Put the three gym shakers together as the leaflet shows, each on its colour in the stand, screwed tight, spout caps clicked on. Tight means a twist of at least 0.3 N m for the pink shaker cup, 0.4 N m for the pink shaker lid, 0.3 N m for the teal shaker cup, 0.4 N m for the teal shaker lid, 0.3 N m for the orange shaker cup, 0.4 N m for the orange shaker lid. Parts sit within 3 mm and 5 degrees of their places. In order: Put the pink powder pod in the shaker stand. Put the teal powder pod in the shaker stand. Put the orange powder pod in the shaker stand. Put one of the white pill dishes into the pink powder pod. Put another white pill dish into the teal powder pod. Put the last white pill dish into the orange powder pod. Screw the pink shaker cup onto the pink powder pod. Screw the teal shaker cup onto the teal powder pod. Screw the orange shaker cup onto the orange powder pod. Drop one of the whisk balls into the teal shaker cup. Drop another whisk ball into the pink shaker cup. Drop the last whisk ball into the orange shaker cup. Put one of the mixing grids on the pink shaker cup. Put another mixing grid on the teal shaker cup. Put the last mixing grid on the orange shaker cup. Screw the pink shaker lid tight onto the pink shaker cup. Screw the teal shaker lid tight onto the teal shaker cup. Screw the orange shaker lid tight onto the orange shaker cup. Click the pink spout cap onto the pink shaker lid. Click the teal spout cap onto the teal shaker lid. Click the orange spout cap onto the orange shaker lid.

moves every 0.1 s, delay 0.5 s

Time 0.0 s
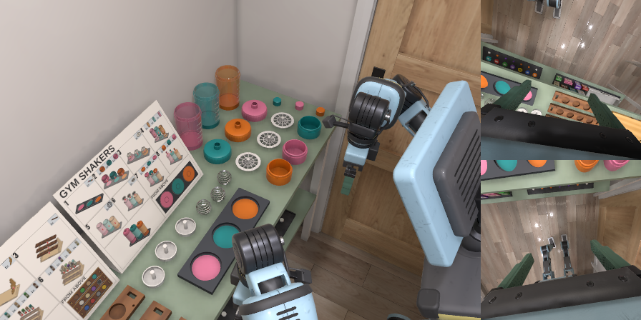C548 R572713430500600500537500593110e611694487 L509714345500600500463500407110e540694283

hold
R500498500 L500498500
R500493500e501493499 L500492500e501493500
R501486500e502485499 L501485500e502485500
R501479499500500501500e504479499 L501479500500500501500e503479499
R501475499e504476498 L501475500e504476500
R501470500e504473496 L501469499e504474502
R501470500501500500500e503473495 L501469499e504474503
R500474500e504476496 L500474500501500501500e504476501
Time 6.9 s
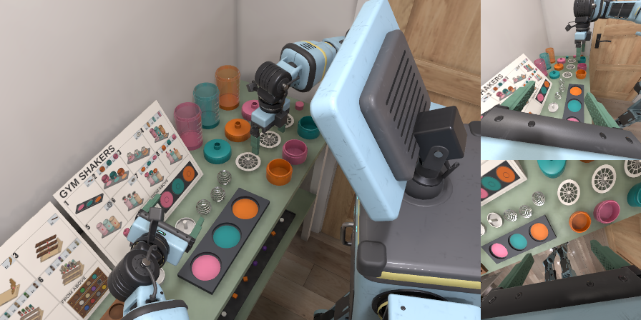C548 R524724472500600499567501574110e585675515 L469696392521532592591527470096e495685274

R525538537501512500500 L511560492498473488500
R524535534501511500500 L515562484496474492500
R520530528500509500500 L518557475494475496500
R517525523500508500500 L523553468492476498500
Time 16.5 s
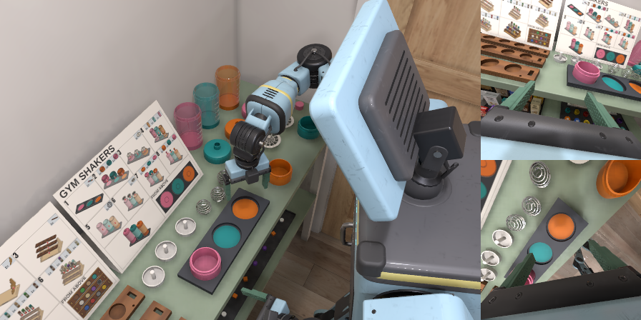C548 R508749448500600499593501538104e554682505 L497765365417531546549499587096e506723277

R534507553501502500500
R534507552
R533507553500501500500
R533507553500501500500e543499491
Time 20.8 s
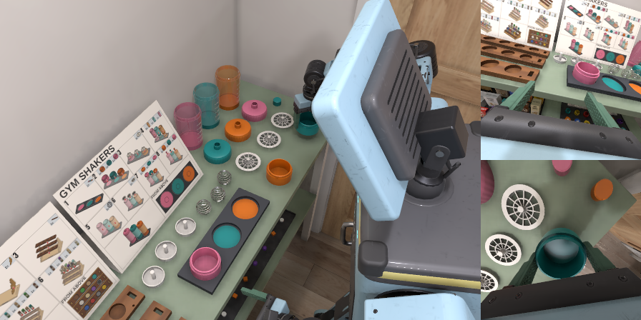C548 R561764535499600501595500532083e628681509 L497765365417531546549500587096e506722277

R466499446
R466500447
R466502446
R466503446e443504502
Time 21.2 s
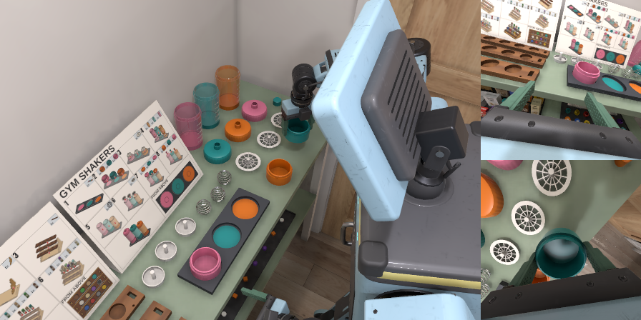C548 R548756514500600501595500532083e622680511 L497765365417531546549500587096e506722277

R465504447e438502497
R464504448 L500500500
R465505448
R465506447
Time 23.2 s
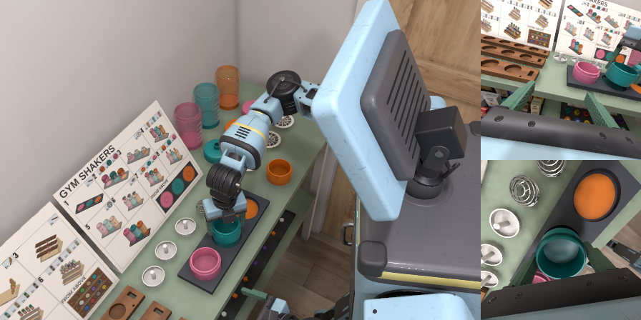C548 R492766425500600500595500532083e534692487 L497765365417531546549500587096e506722277

R500512500
R500513500
R500512500
R500509500
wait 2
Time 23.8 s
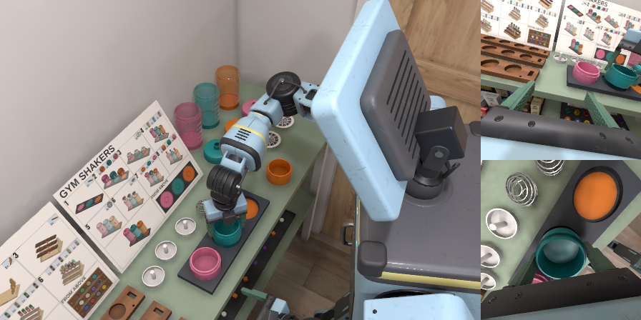C548 R492768425500600500595500532083e534692487 L497765365417531546549500587096e506722277

hold
R500501500500500500521
hold
hold
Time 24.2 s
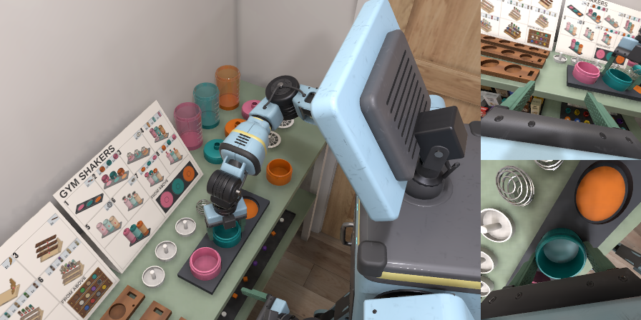C548 R492773425500600500595500532083e534695486 L497765365417531546549500587096e506722277

hold
R500493500
R500482500
R501472505
R503467513
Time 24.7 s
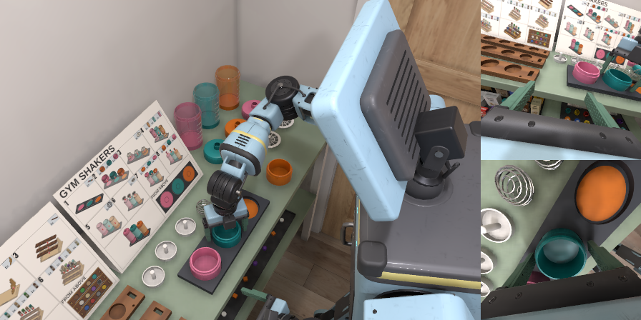C548 R492773425500600500595500532104e534695486 L497765365417531546549500587096e506722277

R507471527
R512478543
R518488554e540487534
R524497558
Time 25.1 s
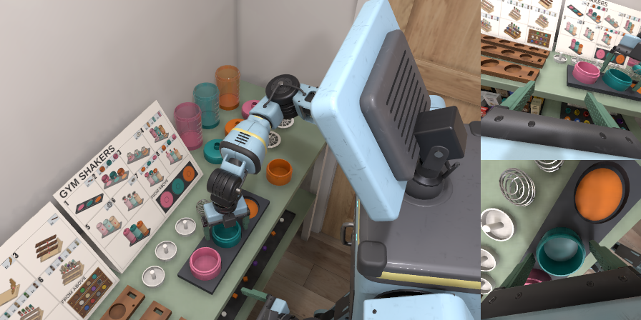C548 R492770425500600500595500532104e534694487 L497765365417531546549500587096e506722277

R530502557
R535504555
R539506552
R543507548
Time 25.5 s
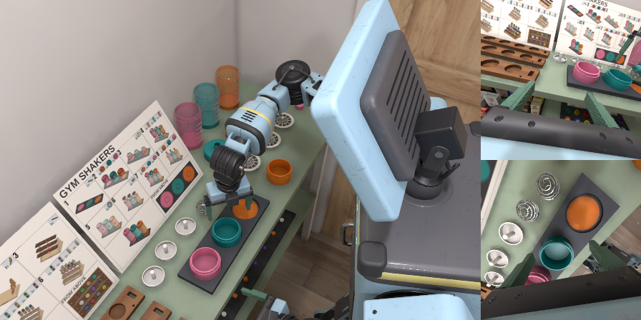C548 R495757436500600500595500532104e542687496 L497765365417531546549500587096e506722277

R546508543
R546508537
R540509530
R530510520
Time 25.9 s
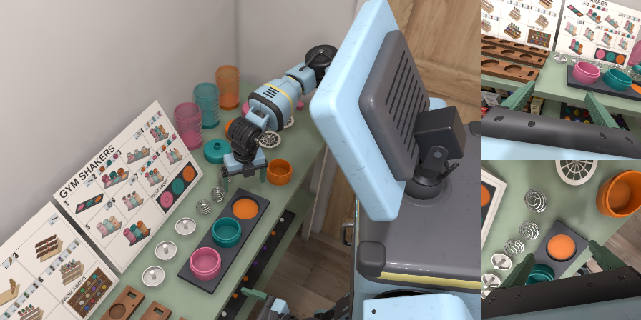C548 R507757461500600500595501532104e564685510 L497765365417531546549500587096e506722277

R517509511
R506504504
hold
hold
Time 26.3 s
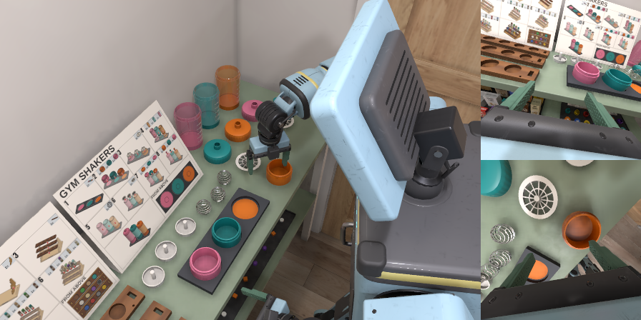C548 R526761480500600500595500532104e591684515 L497765365417531546549500587096e506722277

hold
hold
R500504500
R499508500
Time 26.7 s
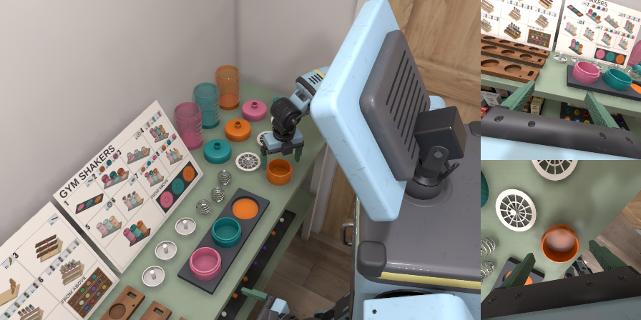C548 R534764486500600500595500532104e601683515 L497765365417531546549500587096e506723277

R499513500
R499518500
R500522500
R500521500
R500513500
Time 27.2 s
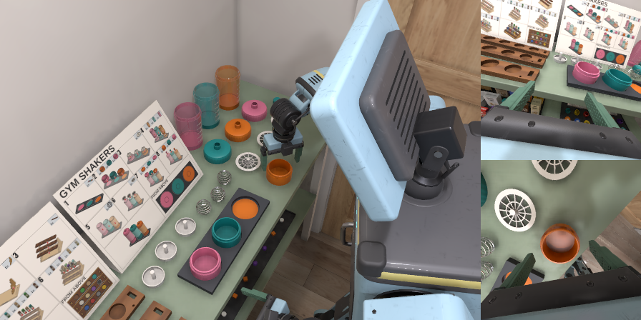C548 R534765486500600500595500532104e601683515 L497765365417531546549500587096e506723277

hold
R500500500
hold
R500500500500500500468
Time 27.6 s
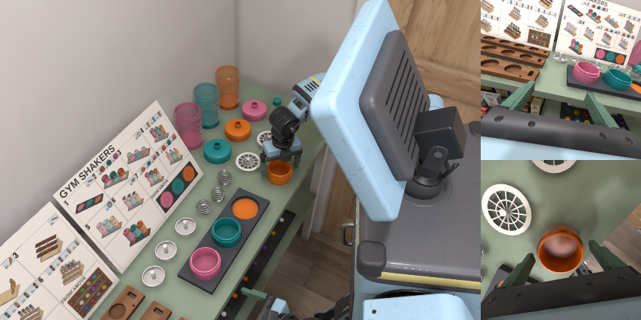C548 R534773486500600500595500532104e598685515 L497765365417531546549500587096e506723277

hold
hold
hold
R500498500
R499490499
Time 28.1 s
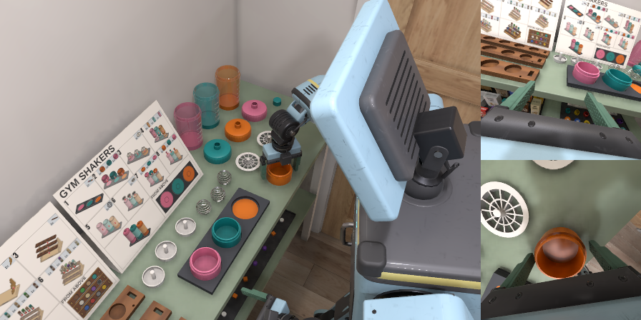C548 R534775486500600500595500532104e597686515 L497765365417531546549500587096e506723277

R496481496
R490474488
R483473479
R473478468e464498499
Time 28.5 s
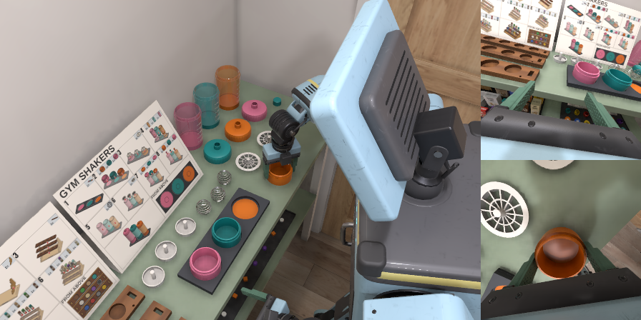C548 R534775486500600500595500532083e597686515 L497765365417531546549500587096e506723277

R466485460e449499496
R463492456e441501491
R464498455
R467503458
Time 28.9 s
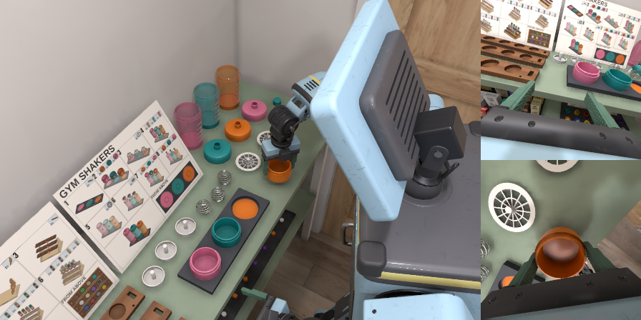C548 R532768483500600500595500532083e597685515 L497765365417531546549500587096e506722277

R471508463
R479513474
R489514485
R496509495
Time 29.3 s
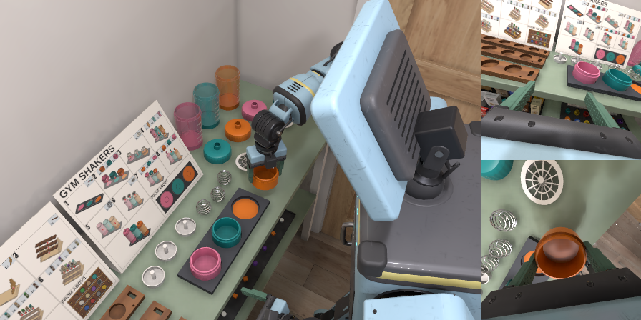C548 R519761467500600500595500532083e577685513 L497765365417531546549500587096e506722277

hold
hold
hold
hold
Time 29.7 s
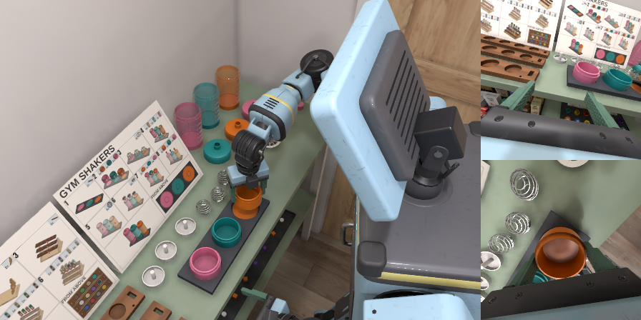C548 R507764452501600500595499532083e557688506 L497765365417531546549500587096e506722277

R500504500
R500508499
R500511499
R500512500
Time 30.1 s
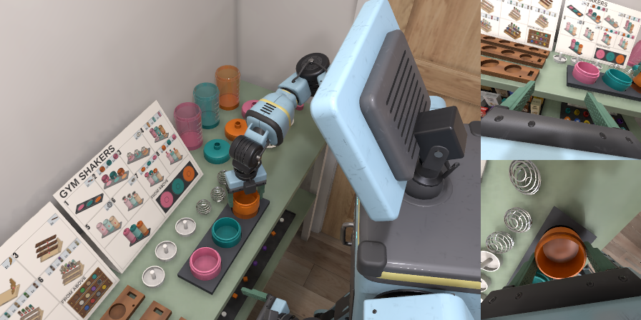C548 R506766450500600500595500532083e556689505 L497765365417531546549500587096e506722277

R500512500
R500509500
R500504500
hold
hold
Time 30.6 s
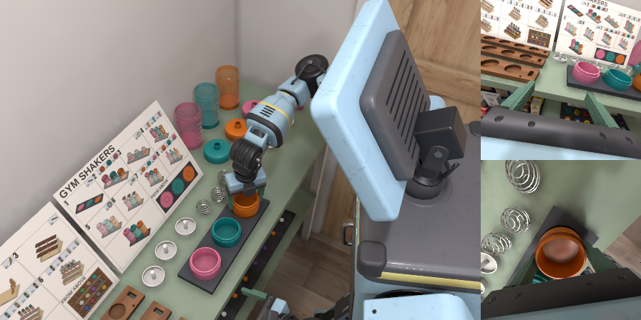C548 R506769450500600500595500532083e555691505 L497765365417531546549500587096e506722277

R500501500500500500514
R500501500500500500513
hold
hold
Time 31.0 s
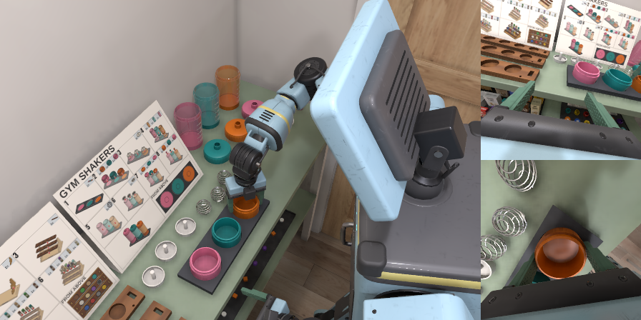C548 R506773450500600500595500532083e555692504 L497765365417531546549500587096e506722277

R500493500
R500482500e501489502
R499471499
R496462498
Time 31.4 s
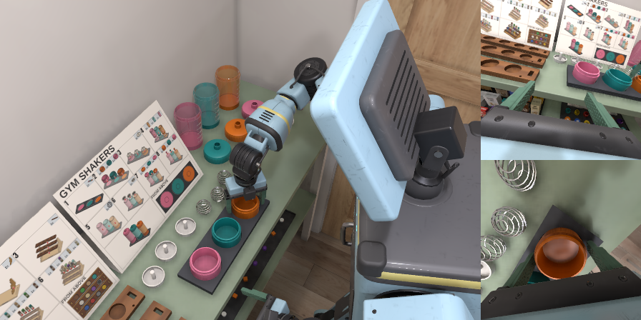C548 R506773450500600500595500532096e555693504 L497765365417531546549500587096e506722277

R489462493
R477471485
R464483477
R453495470
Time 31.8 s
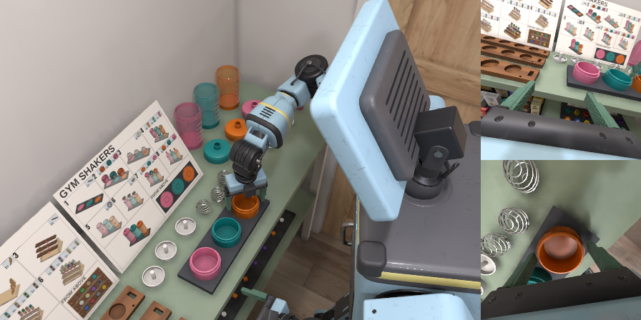C548 R506768450500600500595500532096e555691505 L497765365417531546549500587096e506722277

R447503466e453502461
R446508464e455504456
R447510465
R447511467
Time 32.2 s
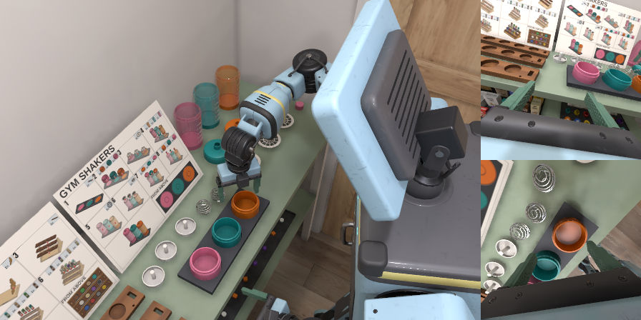C548 R499754446500600500595500532096e552685503 L497765365417531546549500587096e506722277

R448512468
R452513470
R458515474
R470515482
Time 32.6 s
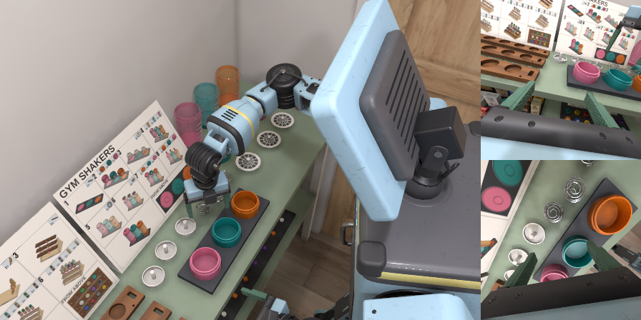C548 R477756431501600500595499532096e532686487 L497765365417531546549500587096e506722277

R481512489
R491507496
hold
hold
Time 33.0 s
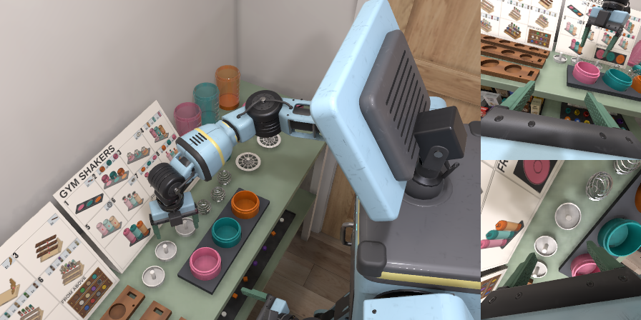C548 R456761418501600500595499532096e519690464 L497765365417531546549500587096e506722277

hold
hold
R500505500500500500460
R499510499500500500460
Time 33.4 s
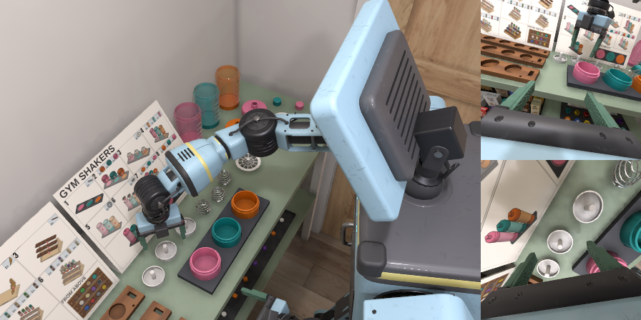C548 R449765413500600500595500532096e515694450 L497765365417531546549500587096e506722277

R499518499500500500460
R500522500500500500460
R501516500
R500505500
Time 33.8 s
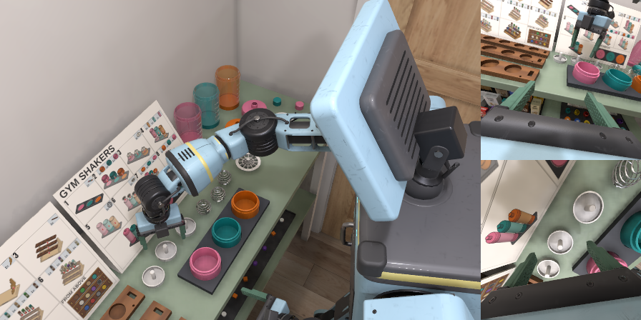C548 R449765413500600500595500532094e515694450 L497765365417531546549500587096e506722277

hold
R500500500
R500501500500500500468
hold
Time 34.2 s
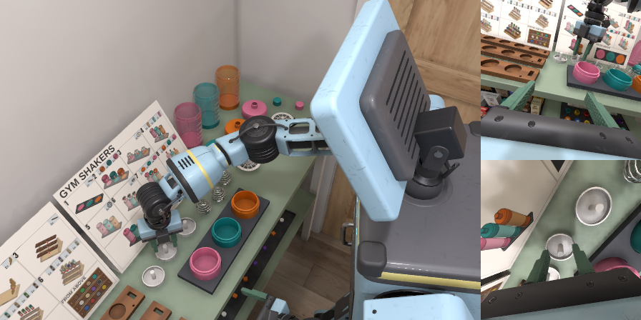C548 R449773413500600500595500532036e515697447 L497765365417531546549500587096e506722277

R500500500
hold
R500497500
R501487499
R502475499
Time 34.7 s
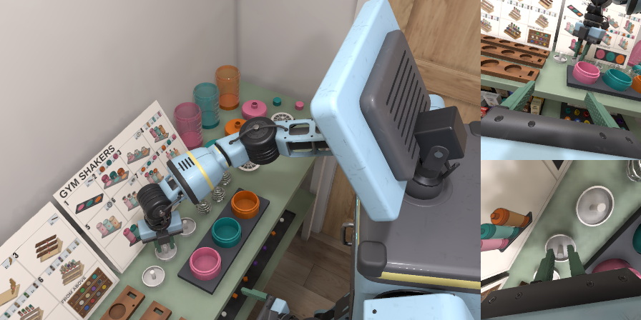C548 R449773413500600500595500532018e515698447 L497765365417531546549500587096e506722277

R508463496
R516456493
R527462488
R537476483
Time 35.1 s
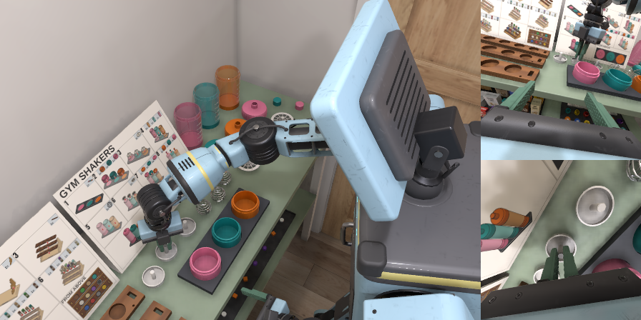C548 R449773413500600500595500532010e515698447 L497765365417531546549500587096e506722277

R546494480
R548506479
R541511482
R528510486
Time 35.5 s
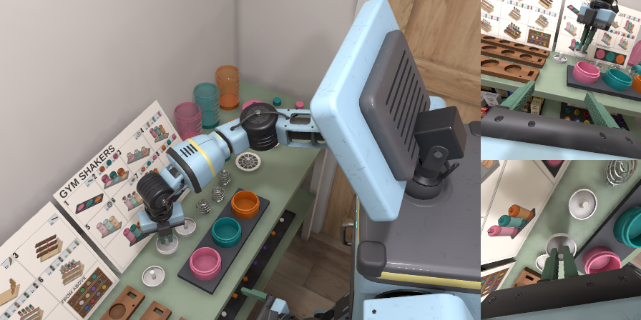C548 R452758411500600500595500532010e515690454 L497765365417531546549500587096e506722277

R514507493
hold
hold
R500500500
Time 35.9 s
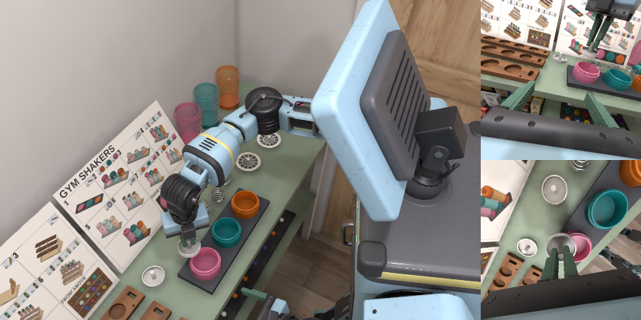C548 R470754404499600500595500532010e518687463 L497765365417531546549500587096e506722277

hold
hold
R500503499
R500507499
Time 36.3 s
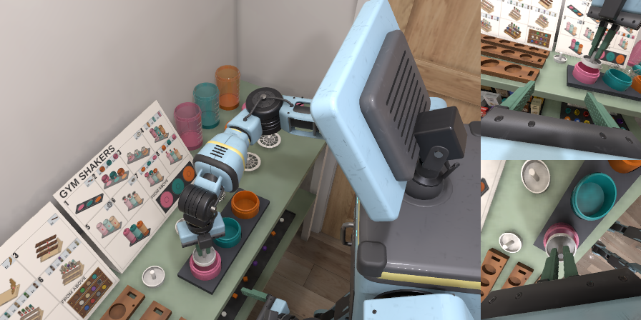C548 R478756400500600500595500532010e519688464 L497765365417531546549500587096e506722277

R500513500
R500519500
R501523500
R500523500e500508497
R500518500
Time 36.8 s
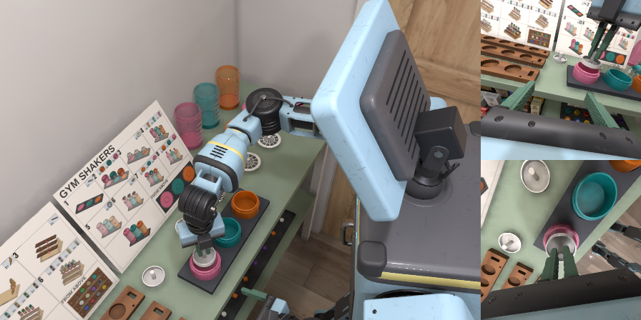C548 R478757400500600500595500532010e519689464 L497765365417531546549500587096e506722277

R500510500
R500505500
hold
hold
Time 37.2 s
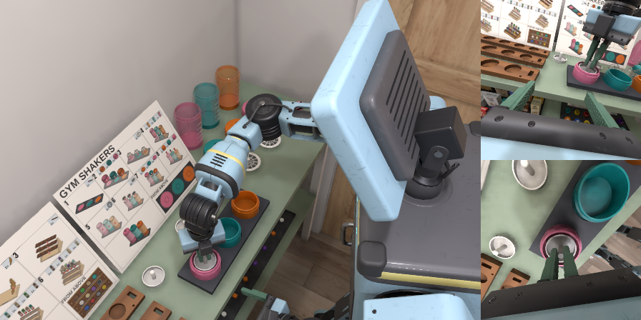C548 R478766400500600500595500532010e519693463 L497765365417531546549500587096e506722277

hold
hold
R500500500500500500522
hold
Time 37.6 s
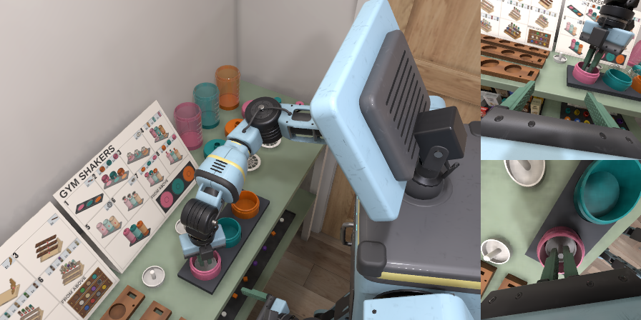C548 R478770400500600500595500532010e519695462 L497765365417531546549500587096e506722277

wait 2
R500494501
R500483501
R499472500
R498466499500498500500
R492470498501493500500
